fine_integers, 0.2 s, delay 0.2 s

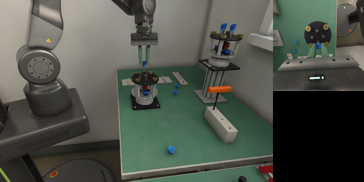R 460 -35 1014, -6 -14 -99, -93 37 0, 17. Base. Camera 119 -612 1259, 40 76 -51, 88 -47 -1
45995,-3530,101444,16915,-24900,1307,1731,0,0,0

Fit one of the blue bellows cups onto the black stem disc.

45992,-3555,100580,16946,-24888,1318,0,6,3,0
